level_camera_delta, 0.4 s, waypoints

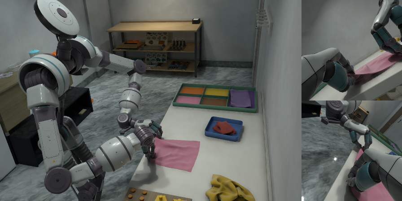R -85 999 1267, 0 100 0, 26 0 96, 0, tips 22 53 151, 29 70 154, 6 65 152. L -26 995 1450, 68 70 -23, -66 72 22, 0, tips 21 -54 150, 30 -68 154, 6 -66 153. Base. Camera 1024, -3 45 89, 100 7 0

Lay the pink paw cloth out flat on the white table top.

R497502489t499490501i501503499m500509502 L502500510500500500501t501512503i500495500m500491502 B500500500
